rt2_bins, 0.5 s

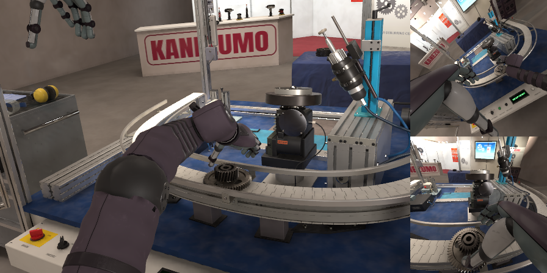R 882 7 234, 32 47 -82, 90 -43 10, 90, tips 15 -11 139, 21 95 140, 4 94 140, -13 95 136, -27 98 121. L 514 135 609, 0 0 -100, -100 0 0, 114, tips 15 24 137, 21 -109 141, 4 -109 140, -13 -110 136, -28 -111 118. Camera -10 -476 670, 80 49 -35, 49 -87 -9

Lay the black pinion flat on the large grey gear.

0 77 113 165 128 128 128 53 128 128 128 128 128 128 128 128 128 128 128 128 128 128 128 128 128 128 128 128 128 0 128 128 128 128 128 128 128 128 128 128 128 128 128 128 128
